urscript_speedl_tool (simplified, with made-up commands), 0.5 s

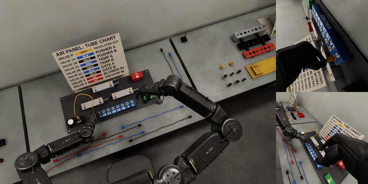R 9 842 267, -25 90 -35, -82 0 57, 14, tips 12 21 104, 13 58 105, 6 37 62, -8 34 56, -18 33 50. L -307 1141 270, -50 65 57, -77 -3 -64, 0, tips 12 -35 104, 14 -44 105, 6 -36 58, -8 -35 50, -18 -34 45. Base. Camera 1220, -1 94 35, 100 1 0

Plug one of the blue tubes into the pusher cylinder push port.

right: speedl(in_tool([-0.001, 0.000, 0.004, 0.00, 0.00, 0.00]), a=5)
right: rq_move(211)
right: set_thumb([0.000, 0.000, 0.000])
right: set_index([0.000, 0.000, 0.000])
right: set_middle([0.000, 0.000, 0.000])
right: set_ring([0.000, 0.000, 0.000])
right: set_little([0.000, 0.000, 0.000])
left: speedl(in_tool([0.001, -0.001, -0.005, 0.00, 0.00, 0.00]), a=5)
left: rq_move(236)
left: set_thumb([0.000, 0.013, -0.001])
left: set_index([0.000, -0.011, -0.001])
left: set_middle([0.000, 0.002, 0.006])
left: set_ring([0.000, 0.001, 0.003])
left: set_little([-0.002, 0.000, 0.000])
set_base([0.000, 0.000, 0.000])
